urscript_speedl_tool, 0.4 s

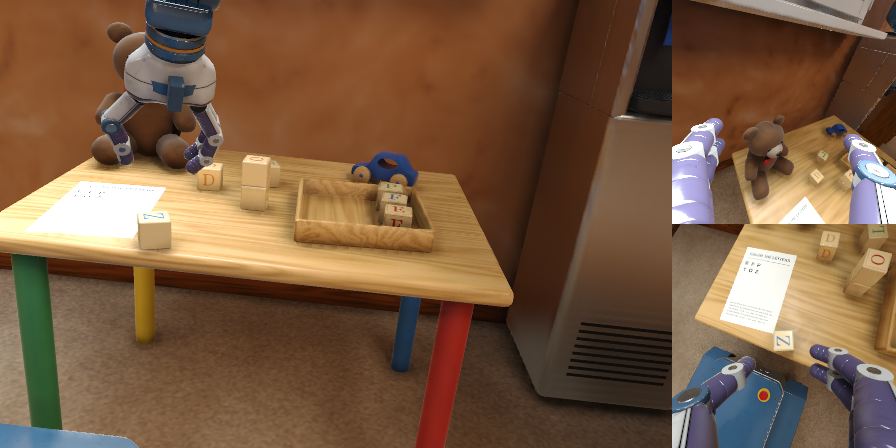R -189 200 680, -21 89 39, 93 5 37, 59, tips 0 -40 145, 12 36 146, -12 36 146. L -398 -38 966, 57 37 74, 81 -10 -58, 126, tips 0 75 145, 12 -74 147, -12 -74 147. Camera 333, 4 37 93, 100 -10 0

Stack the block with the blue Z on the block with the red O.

speedl(in_tool([0.000, -0.012, 0.060, -0.11, -0.26, -0.03]), a=5) # right
rq_move(135) # right
set_thumb([0.000, 0.001, -0.001]) # right
set_index([0.000, -0.001, -0.001]) # right
set_middle([0.000, -0.001, -0.001]) # right
speedl(in_tool([0.000, 0.000, 0.000, 0.00, 0.00, 0.00]), a=5) # left
rq_move(0) # left
set_thumb([0.000, 0.000, 0.000]) # left
set_index([0.000, 0.000, 0.000]) # left
set_middle([0.000, 0.000, 0.000]) # left
